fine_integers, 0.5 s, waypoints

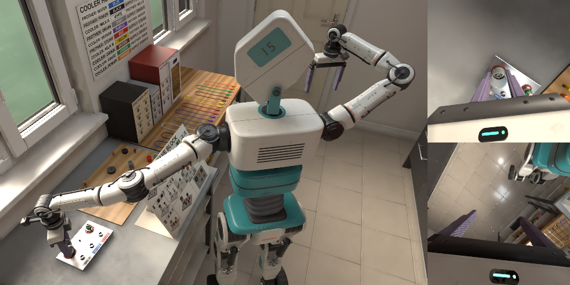R 330 -344 417, 0 0 -100, 0 100 0, 128. L -76 801 51, 0 0 -100, 99 15 0, 41. Base. Camera -815 407 1156, 74 -16 -65, -19 -98 3
32968,-34420,41730,0,31415,-9,12800,-7573,80052,5134,20430,23831,-33,4084,0,0,0

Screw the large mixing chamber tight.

32940,-34401,41769,1,31415,-1,12800,-7601,79972,5198,15276,27409,-31,5584,-42,-2,0
